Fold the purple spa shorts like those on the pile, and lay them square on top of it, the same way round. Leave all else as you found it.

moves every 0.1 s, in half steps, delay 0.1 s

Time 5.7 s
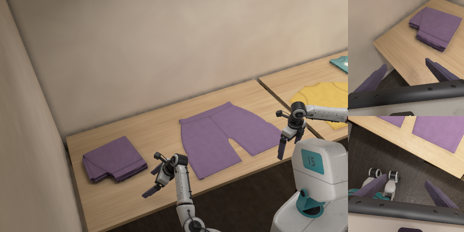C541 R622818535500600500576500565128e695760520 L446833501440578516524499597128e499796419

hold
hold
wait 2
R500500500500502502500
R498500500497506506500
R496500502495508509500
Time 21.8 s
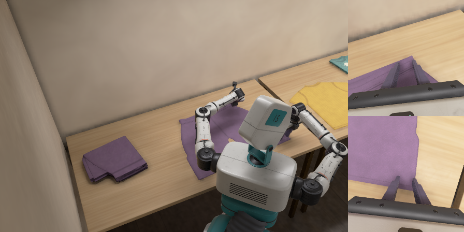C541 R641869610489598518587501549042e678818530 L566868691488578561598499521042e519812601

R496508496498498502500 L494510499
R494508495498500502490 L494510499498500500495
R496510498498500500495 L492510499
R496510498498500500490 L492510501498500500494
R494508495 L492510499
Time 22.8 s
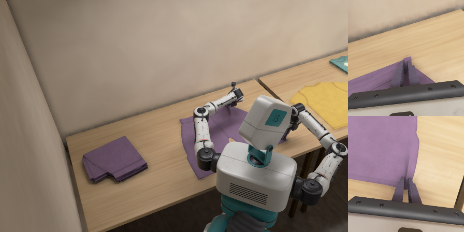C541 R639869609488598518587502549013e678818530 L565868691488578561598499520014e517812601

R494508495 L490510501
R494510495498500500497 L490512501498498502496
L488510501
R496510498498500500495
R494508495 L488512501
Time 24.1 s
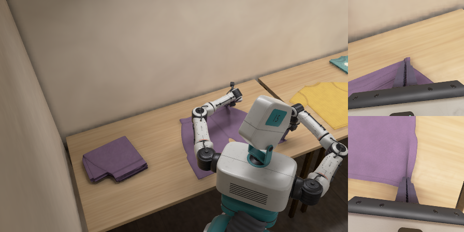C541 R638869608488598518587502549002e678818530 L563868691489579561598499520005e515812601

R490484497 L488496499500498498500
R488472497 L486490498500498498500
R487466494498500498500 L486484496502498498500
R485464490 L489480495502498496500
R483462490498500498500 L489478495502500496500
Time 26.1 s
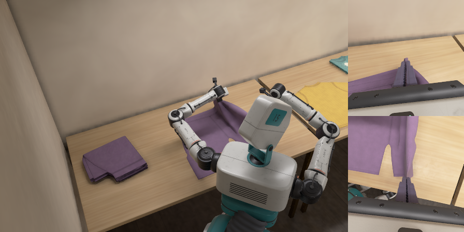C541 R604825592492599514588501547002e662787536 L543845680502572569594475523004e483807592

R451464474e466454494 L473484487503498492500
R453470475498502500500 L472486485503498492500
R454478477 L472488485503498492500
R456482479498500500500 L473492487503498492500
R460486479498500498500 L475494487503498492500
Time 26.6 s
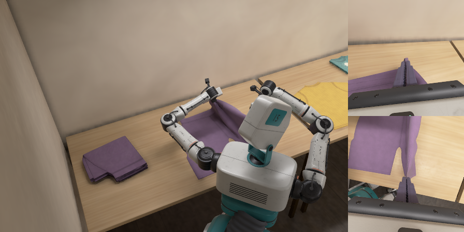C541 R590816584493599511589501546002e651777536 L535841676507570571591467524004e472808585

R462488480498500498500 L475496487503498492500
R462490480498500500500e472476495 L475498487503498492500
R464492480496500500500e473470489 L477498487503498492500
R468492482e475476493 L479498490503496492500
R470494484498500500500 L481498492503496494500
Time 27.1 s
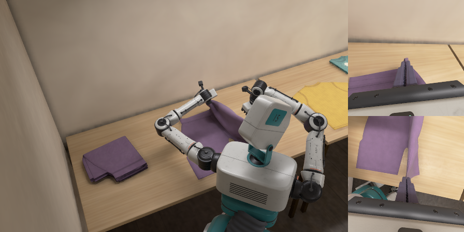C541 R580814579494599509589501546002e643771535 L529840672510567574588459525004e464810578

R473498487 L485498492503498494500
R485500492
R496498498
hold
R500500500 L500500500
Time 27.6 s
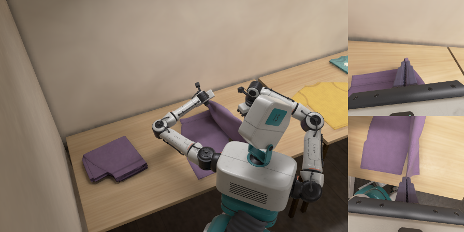C541 R576813577494599509589501546002e641771535 L527840671511566574587457525004e462810576

hold
hold
hold
hold
hold
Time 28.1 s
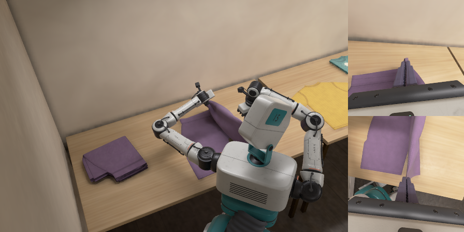C541 R576813577494599509589501546002e641771535 L527840671511566574587457525004e462810576

hold
hold
hold
R500500500500500498500
hold
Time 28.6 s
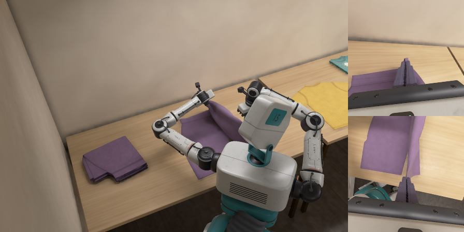C541 R576814577494599509589501546002e640771535 L527839671511566574587457525004e462810576

hold
hold
hold
hold
hold
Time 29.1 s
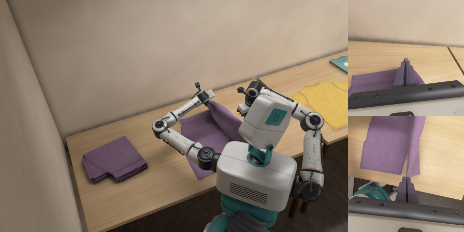C541 R576814577495599509589501546002e640770535 L527840671511566574587457525004e462810576

hold
hold
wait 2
R502498498 L502500500 B500500501
L504500502 B500500502
R502500500500502500500 L504500502 B500500504
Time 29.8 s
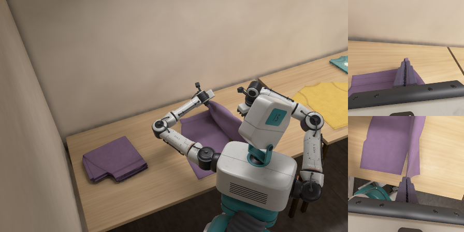C541 R576813577495599509589501546002e640770535 L527840671511566575587457526004e462810576

R504500500 L506500501500502498500 B500500505
R504500498 L508500501 B500500506
R506500499500502500500 L512500503500502500500 B500500507
R508500499 L515500506500502500500 B500500508
R510500499500504500500 L520500504500502500500 B500500510
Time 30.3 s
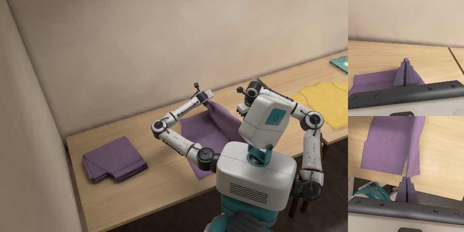C541 R575813577495599509588501547002e640770536 L525840671510566574586457526004e461810575

R510500499 L522498504500504500500 B500500511
R512500499498504500500 L523498507 B500500512
R514500500498504500500 L527500507500504498500 B500500513
R516498500500504500500 L531500508500504500500 B500500514
R516498498500506500500 L533500508500506500500 B500500515
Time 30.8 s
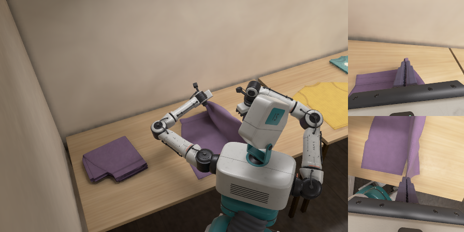C541 R574813577494599508588501548002e641771540 L523840670510566574586457527004e461810574

R518500498500506500500 L535500508502506500500e515492514 B500500516
R518500498500506498500 L537500508502506498500 B500500517
R520500498500506498500 L541498511500506498500 B500500518
R520500498500506500500 L543500511500506500500 B500500519
R524500499500508500500 L545500511500506500500 B500500519
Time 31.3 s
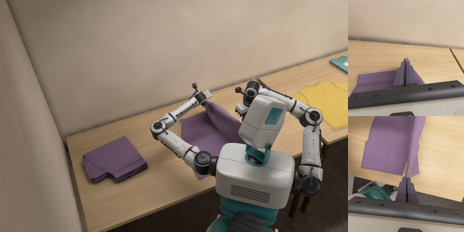C541 R573814577495600508587500549002e642771543 L522840670509566575586456528004e460808572

R525498497500508500500 L549500512500508500500 B500500520
R525498497500508500500 L551500512500508500500 B500500521
R525500497498508500500 L551500512500508500500 B500500522
R526500499498508500500e523496493 L553500512500508500500 B500500522
R528500499500508500500 L555500514502508498500 B500500523
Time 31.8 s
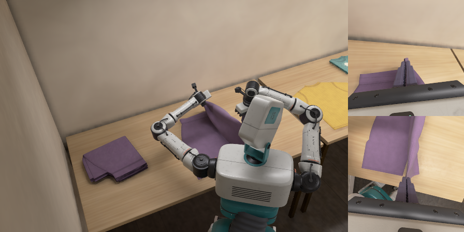C541 R573813577494600508587501549002e643771548 L521840670509566574586457529004e461808570

R528498497500508500500 L557500514502508498500 B500500523
R528500497500510500500 L557498514500510500500 B500500523
R530500497500510498500 L559498515500510500500e533492526 B500500524
R530500497500508498500 L561498515500510500500e535488526 B500500524
R528498497500508500500 L561500515500510500500 B500500524
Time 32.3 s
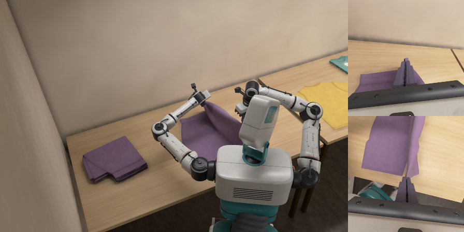C541 R573813577494599508587501549002e645771553 L520840670509566575586457528004e462807568

R530498497500510500500 L563500513500508500500 B500500524
R530500497498510500500 L563500515502508498500 B500500525
R532500498498510500500 L561500515502510498500 B500500525
R532500498500510500500 L561500515500510500500 B500500524
R530500497500510498500 L565498515500510500500 B500500524
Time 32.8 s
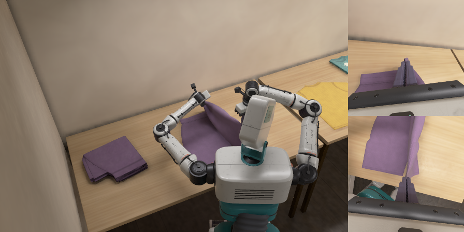C541 R573813577494599508587501549002e646772560 L520840670508566575585457529004e465807565

R530500497500510498500 L565500515500510500500 B500500524
R530500497500510500500 L561500515500510500500e538492522 B500500524
R530498497500510500500e531496489 L561498515502510500500 B500500523
R530498497500510500500 L561498515502508498500 B500500523
R530500497500508500500 L559502515500508498500 B500500522
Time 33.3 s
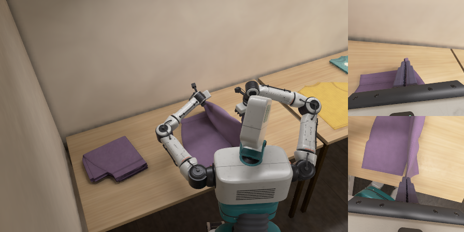C541 R573813577494599509587501549002e646772564 L520839670509566575586457528004e467805563

R530502497498508498500 L559502515500510500500 B500500522
R528500497498510498500 L559498513500510500500 B500500521
R527498497500510500500 L555498512500508500500 B500500521
R528498499500508500500 L553500514502508500500 B500500520
R528500499500508500500 L553500514502508500500 B500500519
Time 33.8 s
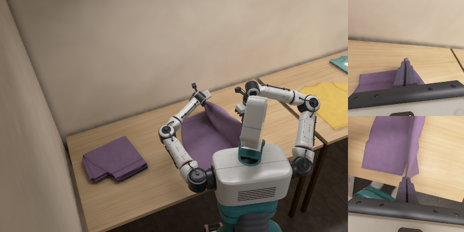C541 R573813577494599508587501548002e647772569 L521840670509566574586457528004e471806560

R527500497500508500500 L553500512500508500500 B500500518
R525500497500508500500 L551498512500508498500e534492516 B500500518
R522500498500508498500 L547500511500506498500 B500500517
R522500498500506498500 L543498511502506500500 B500500516
R522498498500506500500 L543500509500506500500 B500500514
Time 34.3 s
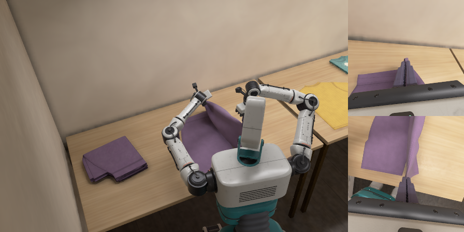C541 R574814577495599509588500548002e647773573 L522840670509566575586457527004e476805557

R520498498500506500500 L541500509500506500500 B500500513
R518500498500506500500 L539500508500506500500 B500500513
R516500498500506500500 L535500508500506500500 B500500512
R516498498498506500500 L531500508500506500500 B500500510
R516500498 L531500508502504498500 B500500509
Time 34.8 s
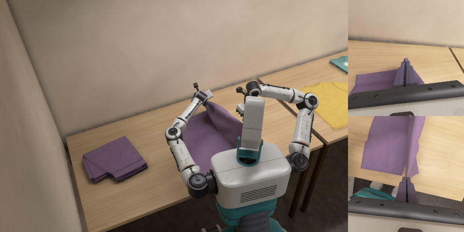C541 R575813577494599509588501547002e647774576 L524840670510566574586457527004e480806556

R514500500500504500500 L527500507502504498500 B500500508
R512500499 L523498507500504500500 B500500507
R510500499500504498500 L520498504 B500500505
R508500499 L518500504500502500500 B500500504
R506498499500502500500 L514500504 B500500503
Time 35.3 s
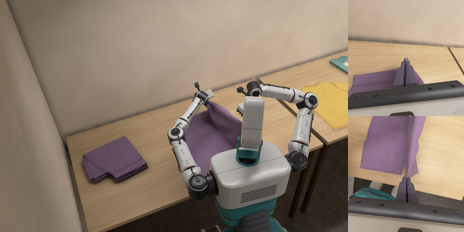C541 R576814577495600508589500546002e648775577 L526839671511566574586457526004e483806556

R506498499 L512500503500502500500
R506500499500502500500 L510500503
Re507494495 L508500501
R502500500 L506500501
L502500500
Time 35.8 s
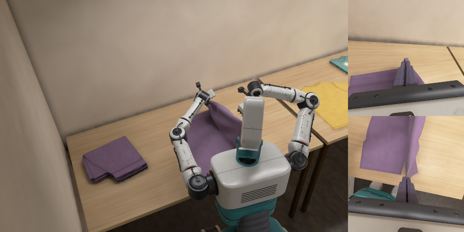C541 R577813577495600509589501545002e649774576 L528839671511566574587457525004e486806556

hold
hold
hold
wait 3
R498500500
R491504495e494488495 L494502497500500498500
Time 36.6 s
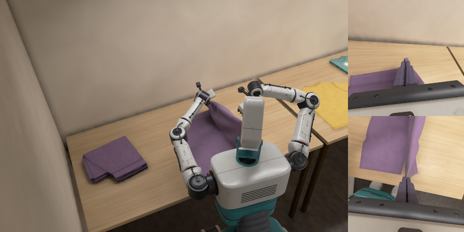C541 R577813577495600508589501546002e649774576 L528840672511566574587457525004e486806556

R481510490500500498500e489478491 L489502495500500496500
R474512485e479480494 L485504492501500494500
R472512483500500498500e474488501 L483506490499500494500
R470514484498500498500e469492505 L483508490499500494500
R468516484498500498500 L481508492499500492500
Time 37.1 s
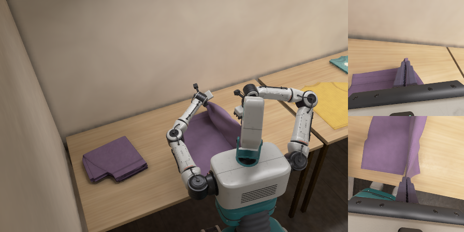C541 R571816574497600509589499546002e645770576 L525841670513566574585454525004e481807555

R466520484500500498500 L481510492499500492500
R464522484500500498500 L481510490499500494500
R464524484498500498500 L479512490501500492500
R464526482498500498500 L477512491501500492500
R460530481500500498500 L477514491499500492500
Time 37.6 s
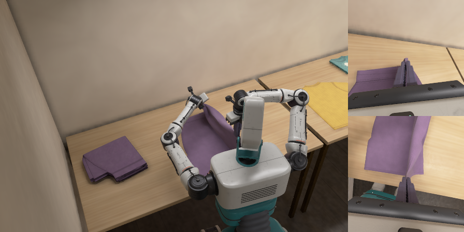C541 R561822569500600508589497546002e632769578 L519844667518565574581448526004e472812551

R458534481500500496500 L479514490499500492500
R458538481 L477516489499500492500
R456542479500500498500 L477518489499502494500
R458544477498500496500 L477520489499500494500
R458544479e446504498 L477520487501500492500
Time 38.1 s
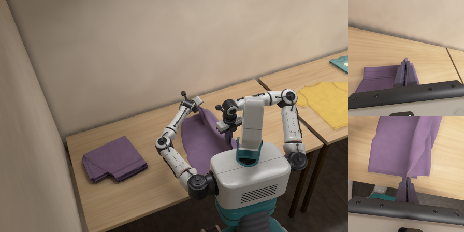C541 R549833564503600508589494545002e617770579 L513848664523564573578443526004e465816547

R456544481500500498500 L477524489501500492500
R458546481500500498500 L479522490499500492500
R460546481500500498500 L481520490499500494500
R462544484500500498500e447528502 L481518490499500494500
R462542482500500496500 L481518490
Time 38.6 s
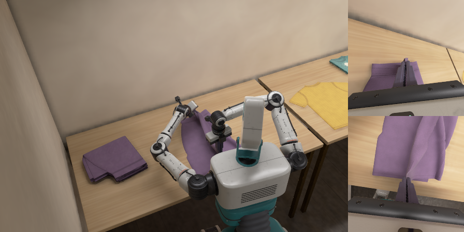C541 R539845559506600507589491545002e605773578 L507854661527563573574438526004e460820544

R464540482498500496500 L483520492498502496500
R466538484 L483518492499502494500
R466536484500500498500 L483518492e485504486
R466536484500500498500 L487516492500500496500
R468536484500500498500 L487514492500500496500
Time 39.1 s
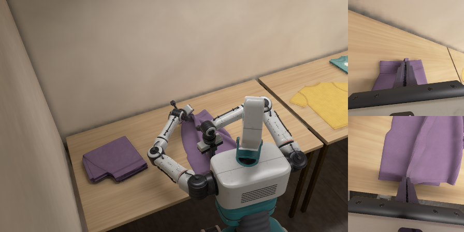C541 R528856554510599507588488545002e589780576 L502859659530562572572435526004e456823539

R472534485 L489514493498502496500
R476530485500500498500 L489512495498502496500
R478526485 L488512497
R479522488498500498500 L490512497500500498500
R489512493
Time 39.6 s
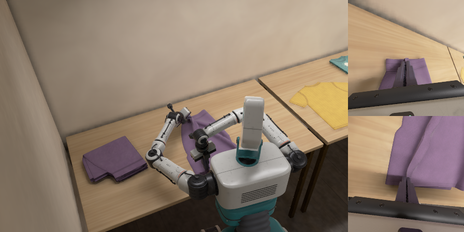C541 R520865550512599507588486545002e579785573 L499863657533562571570433526004e454826537

R496504498 L500502500
hold
hold
hold
R498500498500500502514 L496500500500500498515
R494500495500500504511 L494498497500500500509
